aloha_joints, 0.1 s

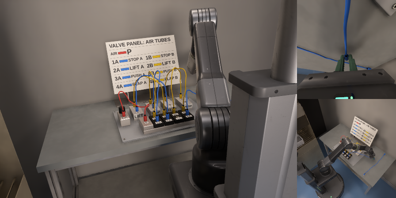R joints 12 58 66 -26 36 -126, 725 -265 40, 30 -33 -90, 74 67 0, 13. Torso joints 465. Base. Camera -451 244 523, 92 -9 -38, -13 -99 -7
[0.216, 1.017, 1.159, -0.454, 0.630, -2.202, 0.12, 0.465, 0.000, 0.000, 0.000]

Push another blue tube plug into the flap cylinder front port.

[0.247, 0.999, 1.062, -0.173, 0.902, -2.428, 0.00, 0.465, 0.000, 0.000, 0.000]
